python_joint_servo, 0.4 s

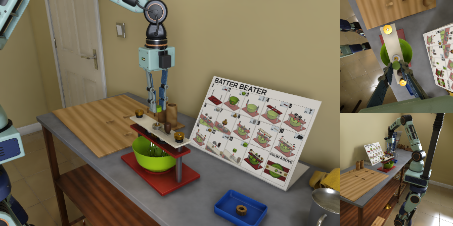R joints 15 29 -26 90 14 64 52, 465 -289 247, 0 0 -100, 99 -10 0, 24. Torso joints 435. Base. Camera -59 -905 559, 63 67 -39, 73 -68 0
arm.servo_j([0.260, 0.512, -0.452, 1.563, 0.241, 1.126, 0.904])
arm.gripper.move(0.024)
torso.move(0.435)
base.move(0.000, 0.000, 0.000)

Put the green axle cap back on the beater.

arm.servo_j([0.261, 0.550, -0.437, 1.618, 0.262, 1.037, 0.894])
arm.gripper.move(0.001)
